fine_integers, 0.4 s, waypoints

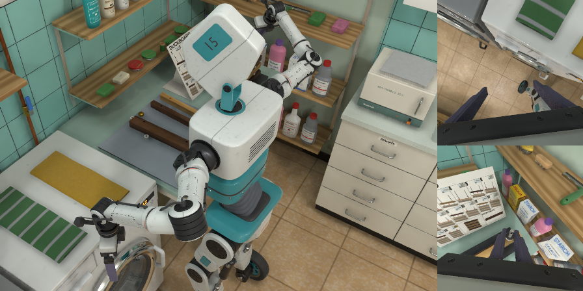R 401 -762 1086, 47 -32 -82, -56 -83 0, 21. L 150 517 947, 0 0 -100, 64 -77 -1, 128. Base. Camera -519 990 2254, 38 -60 -71, -82 -57 5
40091,-76189,108586,27194,-8259,8502,2065,14959,51731,94696,-29467,-10750,47,12800,0,0,0

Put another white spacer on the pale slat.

40104,-76183,104115,27241,-8267,8566,0,14948,51727,94694,-29517,-10613,63,12800,-6,0,2
